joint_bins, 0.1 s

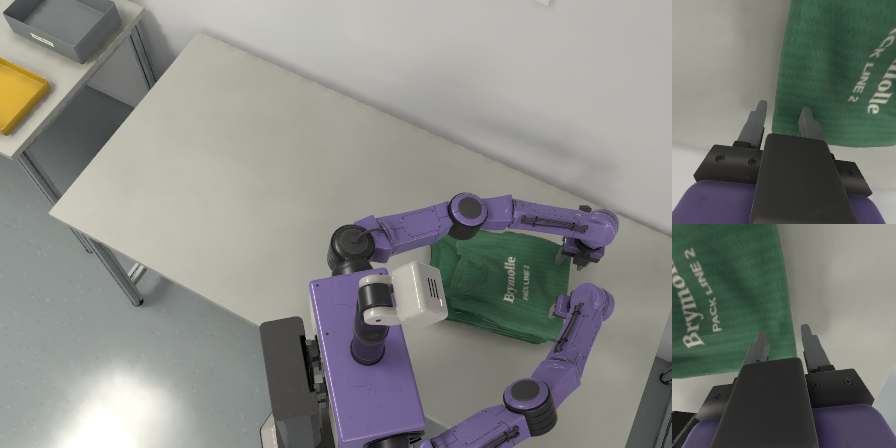R joints 97 -12 52 41 -27 -72 -1, 603 88 911, 5 19 -98, 90 -44 -4, 47. L joints 84 16 88 34 -58 -103 -66, 673 229 910, -4 2 -100, -90 44 4, 47. Torso joints 778. Base. Camera -94 -371 2582, 9 44 -89, 98 -20 1

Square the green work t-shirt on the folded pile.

135 130 127 137 127 130 131 134 131 136 127 141 128 129 133 134 128 128 128 128
